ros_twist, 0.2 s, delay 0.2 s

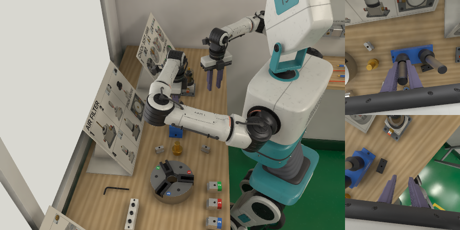R 383 -98 143, 0 0 -100, -52 -86 0, 35. L 442 118 135, 0 0 -100, 51 -86 0, 23. Base. Camera -162 948 1105, 43 -57 -70, -81 -59 -1

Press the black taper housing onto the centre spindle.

right_twist: {linear: {x: 0.000, y: 0.000, z: 0.000}, angular: {x: 0.00, y: 0.00, z: 0.00}}
right_gripper: {position: 0.035}
left_twist: {linear: {x: 0.003, y: 0.001, z: -0.025}, angular: {x: 0.00, y: 0.00, z: 0.00}}
left_gripper: {position: 0.000}
cmd_vel: {linear: {x: 0.000, y: 0.000}, angular: {z: 0.00}}
